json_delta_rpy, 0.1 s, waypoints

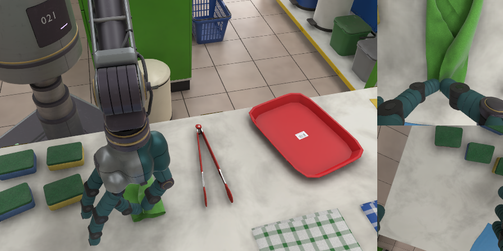R 522 -663 276, 0 0 -100, 34 94 0, 202, tips 0 -119 232, 37 116 235, 0 116 235, -37 116 235. L 769 -338 55, 2 -2 -100, 54 84 0, 0, tips 0 14 232, 37 -124 232, 0 -11 236, -37 -124 232. Camera 1102 -658 797, -37 58 -72, 85 53 0

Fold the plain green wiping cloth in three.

{"right": {"position": {"x": -0.1, "y": -0.3, "z": 0.0}, "thumb": {"thumb_x": 0.0, "thumb_y": 0.1, "thumb_z": 0.1}, "index": {"index_x": 0.0, "index_y": -0.1, "index_z": 0.0}, "middle": {"middle_x": 0.0, "middle_y": -0.1, "middle_z": 0.0}, "ring": {"ring_x": 0.0, "ring_y": -0.1, "ring_z": 0.0}}, "left": {"position": {"x": -4.0, "y": -8.2, "z": -6.3}, "rotation": {"roll": 0.4, "pitch": 0.5, "yaw": -2.2}, "thumb": {"thumb_x": 0.0, "thumb_y": -27.8, "thumb_z": -13.8}, "index": {"index_x": 0.0, "index_y": -0.1, "index_z": 0.3}, "middle": {"middle_x": 0.0, "middle_y": 42.8, "middle_z": -24.2}, "ring": {"ring_x": 0.0, "ring_y": -0.1, "ring_z": 0.3}}}
